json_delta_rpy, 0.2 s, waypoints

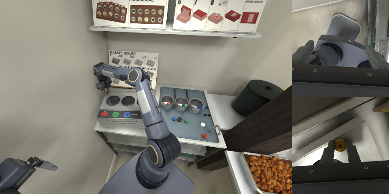R 664 -275 161, 10 5 -99, 28 -96 -2, 25. L 251 157 381, 0 0 -100, 34 -94 0, 110. Base. Head -47 48. Camera 26 -58 765, 45 -49 -75, -73 -68 0

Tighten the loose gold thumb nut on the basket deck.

{"right": {"position": {"x": 0.0, "y": 0.8, "z": 0.2}, "rotation": {"roll": 2.8, "pitch": 2.4, "yaw": -27.9}, "grip": 0.13}, "left": {"position": {"x": 0.2, "y": 0.1, "z": -0.1}}, "base": {"forward": 0.1, "left": 0.0, "turn_left": 0.0}}
